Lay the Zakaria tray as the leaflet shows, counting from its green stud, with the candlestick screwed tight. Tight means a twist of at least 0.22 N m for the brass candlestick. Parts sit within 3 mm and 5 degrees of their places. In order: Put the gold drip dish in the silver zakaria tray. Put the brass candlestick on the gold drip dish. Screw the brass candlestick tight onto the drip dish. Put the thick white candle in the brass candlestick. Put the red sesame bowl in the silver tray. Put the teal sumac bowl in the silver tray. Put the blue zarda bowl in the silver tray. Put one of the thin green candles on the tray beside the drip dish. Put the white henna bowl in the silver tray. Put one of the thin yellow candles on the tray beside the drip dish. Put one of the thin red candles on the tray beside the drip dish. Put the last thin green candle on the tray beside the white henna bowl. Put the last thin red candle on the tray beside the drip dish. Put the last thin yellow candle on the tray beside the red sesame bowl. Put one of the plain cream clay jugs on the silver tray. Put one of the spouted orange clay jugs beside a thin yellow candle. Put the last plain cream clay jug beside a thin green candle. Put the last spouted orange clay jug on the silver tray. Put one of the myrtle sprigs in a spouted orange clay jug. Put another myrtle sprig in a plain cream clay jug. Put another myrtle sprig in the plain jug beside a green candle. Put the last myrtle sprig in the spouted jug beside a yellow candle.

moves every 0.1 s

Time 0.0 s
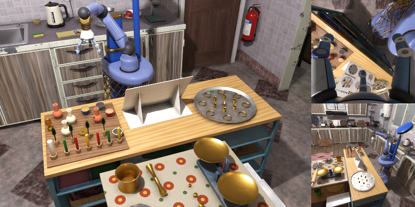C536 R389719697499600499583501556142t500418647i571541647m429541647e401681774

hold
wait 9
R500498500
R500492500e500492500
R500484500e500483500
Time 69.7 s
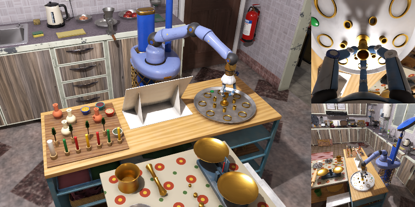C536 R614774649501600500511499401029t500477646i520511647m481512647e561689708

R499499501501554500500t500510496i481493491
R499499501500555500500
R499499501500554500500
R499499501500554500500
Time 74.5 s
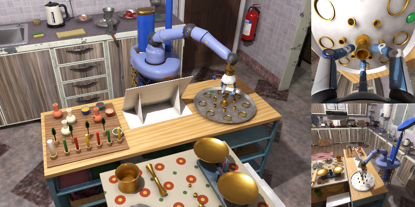C536 R614774649500600500552500586047t500469647i528516646m473516647e554688699

R500500500500464500500
R500500500500479500500
hold
hold
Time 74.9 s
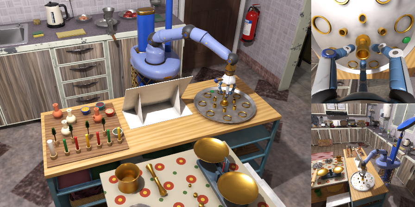C536 R614774649500600500520500598047t500469647i528516646m473516647e552688698

hold
R500499501500500500500t500505500i496498500m505497499
hold
Rt500505500m505497500
Rt500505500i496498500m504498500
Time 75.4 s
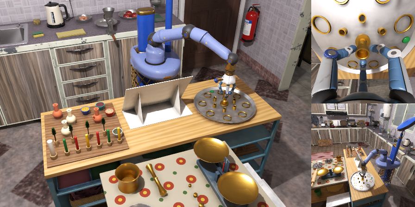C536 R614774649500600500520500598038t500473647i524514646m477513646e552688698

Rt500499500i496498500m504498500
R499500500t500499500i496498500m504498500
Ri496498500m504498500
Ri496498500m499500500
Ri496498500
Rt500504499i497498499m505497498
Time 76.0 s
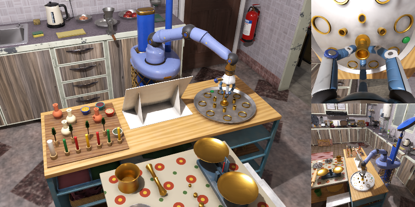C536 R614774649500600500520500598033t500473647i519511647m479512647e552688698

Rt500508497i492495496m511494496
Ri493496496m510495496
Ri492495496m511494496
R500499500500505500500t500509497i489493495m513493494
R500499500500514500500
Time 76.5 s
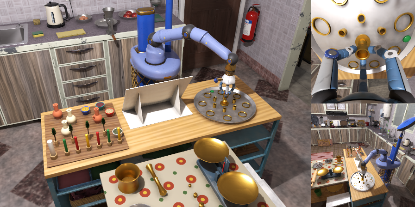C536 R614774649500600500525500597030t500475646i519511646m481512647e552688698

R500500500500526500500i489494495
R500499500500538500500t500508497m511492495
R499499500500546500500t500509497i487495494m512491494
R499500500500551500500t500510496i486494493m513490493
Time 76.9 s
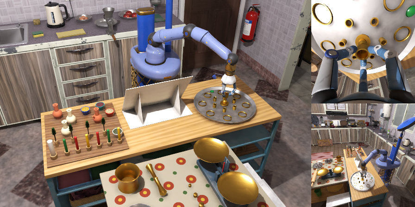C536 R614774649501600500575499566030t500475646i519511646m481512647e554688700

R499499500500554500500t500512496i484493493m515489492
R499499500500555500500t500512495i484492492m516488491
R499499500500556500500
R499499500500556500500
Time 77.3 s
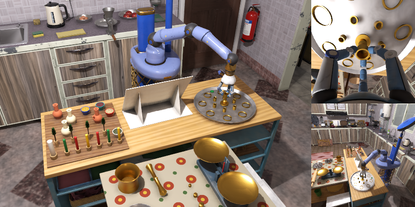C536 R614774649501600500599499490029t500476646i518511646m481512646e556688703

R499499501500555500500e509501510
R499499501500555500500
R499499501500556500500
R499499501501555500500
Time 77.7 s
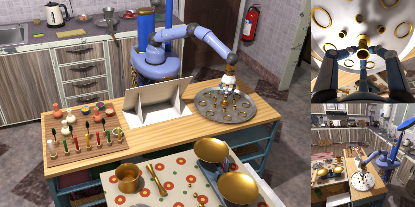C536 R614775649500600499559499419029t500476646i518512646m481512646e560688706

R499499501501555500500
R499499501500555500500
R499499502500555500500
R499499502500555500500
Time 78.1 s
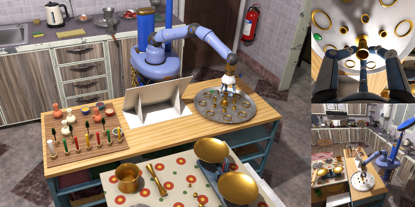C536 R614775649500600500481500402029t500476646i518512646m481512646e562690709

R499499502500555500500
R500499502500555500500
R500499501500555500500
R500499501500555500500e507506508
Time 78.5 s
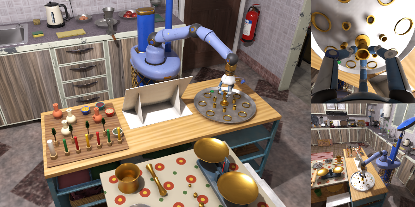C536 R614775649500600500415500448029t500476646i519511646m482512646e564691711

R500499502500555500500
R500499501500555500500
R501499501500555500500
R501499501500556500500
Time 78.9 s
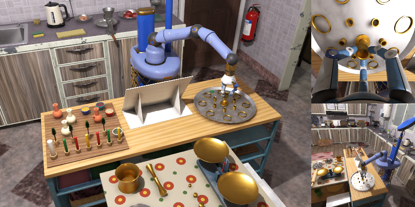C536 R614775649499600500404499528029t500476646i519511646m482512646e567694713

R501499501500550500500
R501499501500540500500
R500499500500528500500
hold
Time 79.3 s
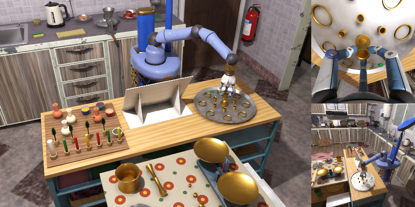C536 R614775649500600500431499572029t500476646i519511646m482512646e568695715

R500499500500503500500
hold
hold
R501499500499498499500t500506498i492496496m508493496
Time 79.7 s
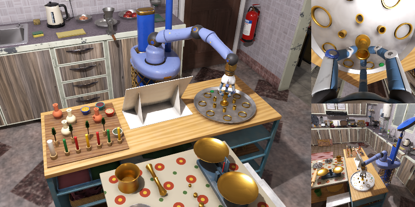C536 R614775649500600500431500573029t500476646i518511646m482512646e568695715

R501499500499497499500t500499500i499500500m501500500
R501499500500496500500i501500500m499500500
R501499500500493500500t500498500i501500500m499501500
R500500500500487500500t500498500i501500500m498501500
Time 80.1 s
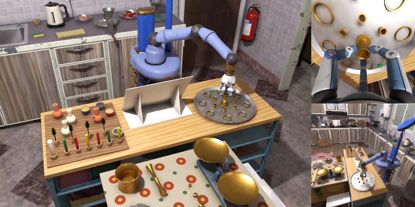C536 R614775649500600500425500566034t500474646i521514647m480513647e568695715

R500500500500479500500t500497500i502500500m498501500
R500500500500469500500t500495500i506502499m493503499e499499499
R500500499500460500500t500497500i507502499
R500500500500453500500m495502500
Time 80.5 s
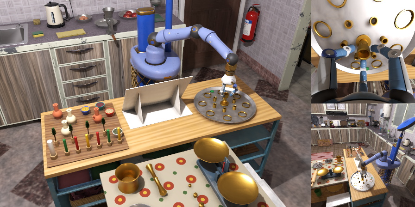C536 R614775649500600500402500521045t500469646i526515646m474515646e567694714

R500500500500449500500t500499500i502501500
R500500500500448500500
R500499500500447500500
R499499500500447500500
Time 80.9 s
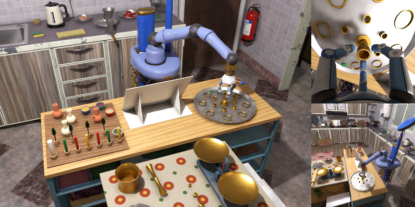C536 R614775649500600500417500445047t500469646i527516646m473516647e565692711

R499500500500447500500
R500500500501447500500e496499495
R500499500501447500500
R499500500500447500500
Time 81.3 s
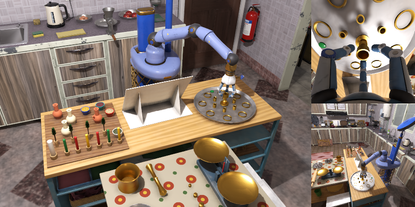C536 R614775649500600500481500402047t500469646i527516646m473516647e563691709

R499500500500446500500
R500500500500447500500
R501499500500448500500
R500499500500447500500
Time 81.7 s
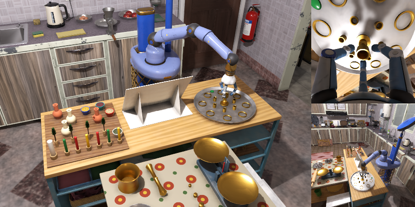C536 R614775649500600500558500418047t500469646i527516646m473516647e560689706

R500500500500447500500
R499500500500447500500
R500500501501447501500
R500500500500447501500
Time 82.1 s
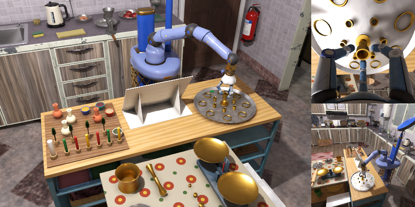C536 R614775649499600500599501485047t500469646i527516646m473516647e558689703

R500500500500447500500e496499496
R499499501500447500500
R499500501500449500500
R500500499500456500500
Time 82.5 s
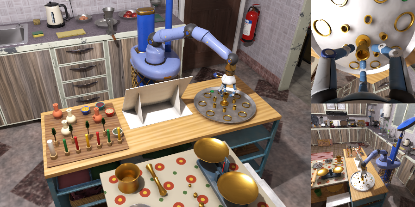C536 R614775649500600500581500558047t500469646i527516646m473516647e556688701

R500499499500464500500
R500499500500480500500
hold
hold
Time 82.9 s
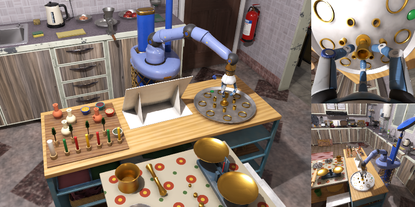C536 R614774649500600500564500577047t500469646i527516646m473516647e554688700

hold
Rt500504500i497498500m504497500
hold
Ri497498501m504497500
Rt500504501i497498501m505497500
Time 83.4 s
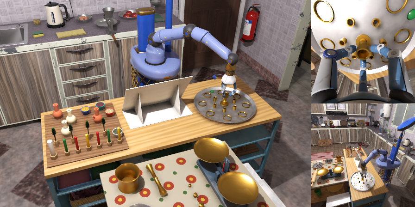C536 R614774649500600500564500576039t500473646i525514647m477513647e554688700

Rt500504500i496498500
Rt500504500i495497500m505498500
Rt500501500i495497500m501500500
Ri495497500
Rt500504499i496498498m505497498
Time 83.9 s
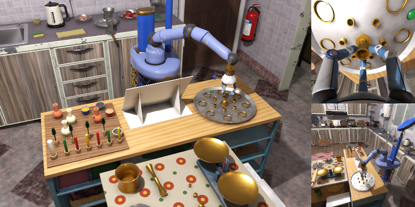C536 R614774649500600500564500576033t500475647i520512647m479512647e554688700

Rt500509497i491495495m512493495
Rt500511496i489494494m514492494
R500500500
Rm512492494
R500500500500505500500t500513495i485492493m516489492
R500500500500514500500t500514494i484491492m517489491
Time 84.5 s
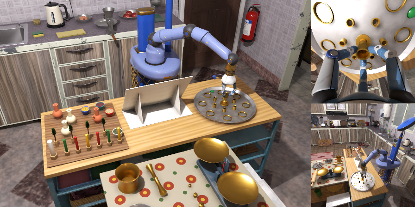C536 R614775649500600499569500573029t500477647i520511646m481512647e554688700

R500500500500525500500m517488491
R500500500500536500500
R500500500500545500500t500514494i482491491m517487490
R500500500500551500500t500516492i480489489m520486488
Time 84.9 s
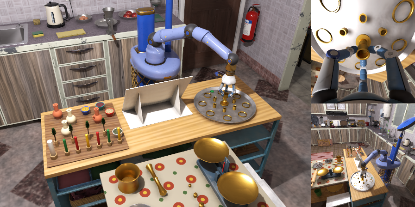C536 R614775649500600500597501523029t500477646i519511646m481512647e556688702

R499500500500553500500t500518491i478488487m522485486
R499499500500553500500t500519491i477488487m523484486
R500499501500553500500e508502508
R500499501500554500500
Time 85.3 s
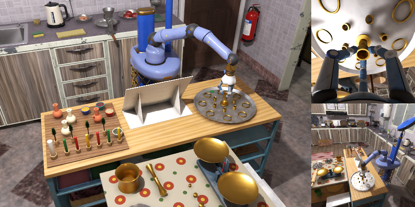C536 R614775649499600500585501447028t500477646i518511646m481512646e559689704

R500499501500554499500
R499499501500554499500
R499499501500549500500
R500499501500540500500
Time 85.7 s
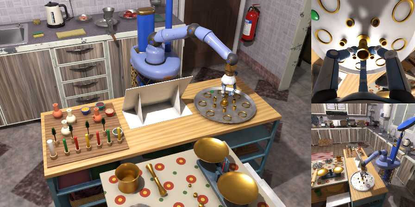C536 R614775649500600500525500403028t500477646i518511646m481512647e561690707

R500499501500531500500
R500499501500525500500
R500499501500520500500
R500499501500516500500
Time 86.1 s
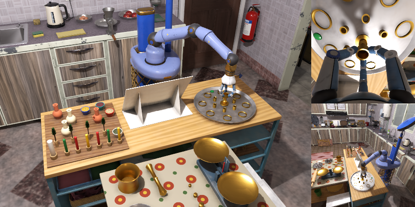C536 R614775649500600500489500401029t500477646i519511646m481512647e562690708

R500499501500514500500
R500499501500513500500i478487487m523483485
R500499501500513499500
R500499501500514499500
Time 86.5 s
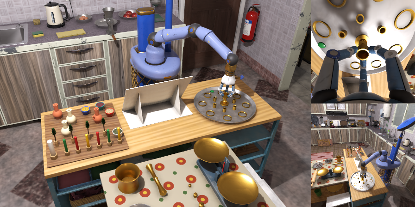C536 R614775649500600500469500405029t500477646i519511646m481512646e563690709

R500499501500514500500
R501499501500513500500
R501499501500513500500
R500499501500514500500m522482485
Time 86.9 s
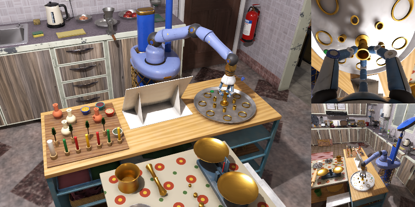C536 R614775649500600500450500414028t500477646i519511646m481512646e563691709

R501499501500513500500
R501499501500513500500
R501499501500514500500
R501499501500514499500e503501504
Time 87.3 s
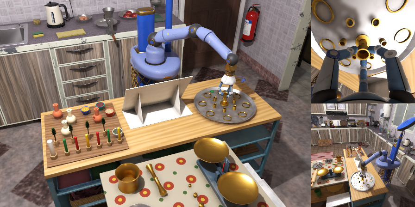C536 R614775649500600500433500426028t500477646i519510646m482512646e564691710

R501499501500514499500i477489487m521480485
R501499501500514500500
R501499501500512500500
R501499501500508500500i475491486
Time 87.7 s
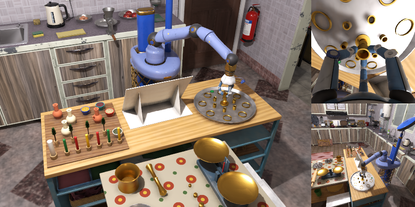C536 R614775649500600500421500439029t500477646i521509646m482513646e565692711

R501499501500506500500
R501499500500505500500m520479485
R501499500500505500500
R501499500500505499500i474493487m519478485
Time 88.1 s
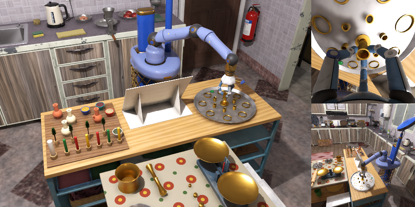C536 R614775649500600501416500445029t500477646i521509646m482513646e565692711

R501499501500505499500
R501499501500505500500
R501499500500505500500
R501499500500505500500i473493486m521482486
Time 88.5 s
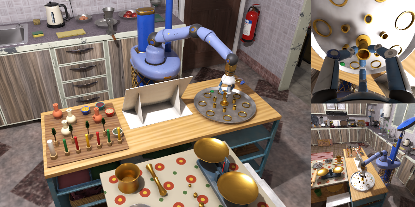C536 R614775649500600501413501451028t500478646i521509646m480510646e565692711

R500499500500505500500
R500499500500505500500
R500499500500505500500i472494486
R501499500500506500500
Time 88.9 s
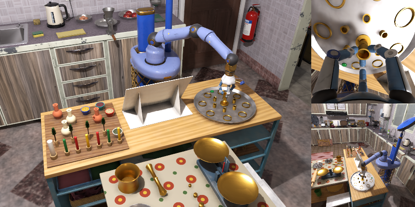C536 R614775649500600500410500456028t500478646i521509646m481510646e565692712

R500499500500506500500
R500499500500506500500
R500499500500506500500i471496486m522482486
R500500500500499500500
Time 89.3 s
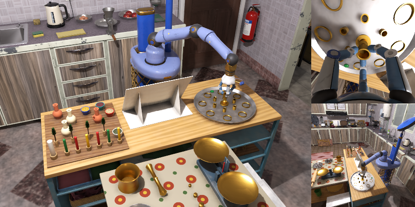C536 R614775649500600500408500462028t500479646i521509646m481511646e566693712

hold
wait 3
Rt500511495i481494491m515488491
Rt500503499i495499499m504497499
Rt500499500i500501500m499500500
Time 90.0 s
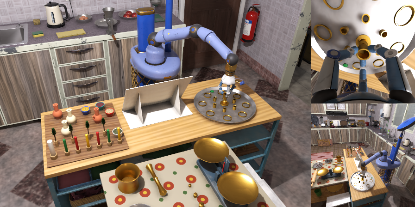C536 R614775649500600500409500459029t500478646i522509646m480511646e565693712

Rt500499500i501501500m499500500
Rt500498500i501502500m498500500
Rt500498500i501502500m498501500
Rt500493500i505505500m493504500
Rt500490500i507506499m491506499
